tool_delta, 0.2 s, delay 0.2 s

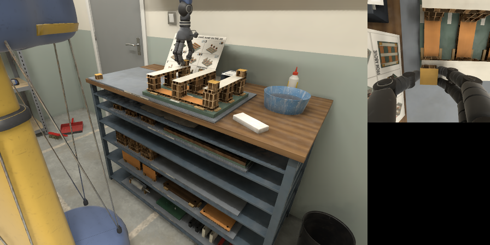R 7 237 1236, -1 100 -1, -66 -1 -75, 36, tips 0 -29 176, 15 29 178, -15 29 178. Base. Camera 1267, 0 46 89, 100 -1 0

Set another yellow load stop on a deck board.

R500500502500500500516t500489500i500509500m500510500 B500500500
